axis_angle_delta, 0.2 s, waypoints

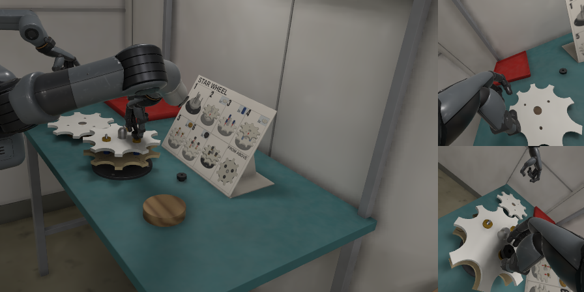R 493 -69 1005, -1 -1 -100, 13 99 -1, 38, tips 17 19 124, 26 73 125, 6 74 125, -13 40 67. L 467 336 1065, 4 -13 -99, -97 -25 -1, 21, tips 17 -21 107, 26 -72 109, 6 -44 75, -13 -40 67. Base. Camera -221 -1127 1539, 66 63 -41, 72 -69 9

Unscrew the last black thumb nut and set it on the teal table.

right position: 0.1 -0.1 -0.6; rotation: 0.00 0.00 1.00 2.0; gripper: 1.2; thumb: 0.0 1.2 0.0; index: -0.1 -1.2 0.0; middle: 0.0 -1.2 0.0; ring: 0.0 0.0 0.0
left position: 0.0 0.0 0.0; gripper: 2.1; thumb: 0.0 -0.1 0.0; index: 0.0 0.0 0.0; middle: 0.0 0.0 -0.1; ring: 0.0 0.0 0.0
base: 0.0 0.0 0.0
